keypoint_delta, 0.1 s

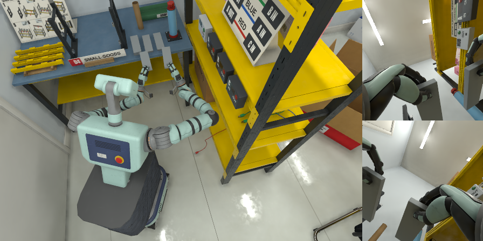R -121 966 971, -53 -11 84, 5 -99 -10, 8, tips 13 29 104, 19 50 105, 4 50 105. L -254 957 942, 36 -9 93, -2 99 10, 8, tips 13 -28 104, 19 -50 106, 3 -49 105. Base. Camera 1829, -4 86 50, 100 5 0

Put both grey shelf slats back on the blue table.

R499485529493494494492511496t501517494i498485494m500493497 L504491526501494499501510501t499481493i499511496m500508496 B500500500
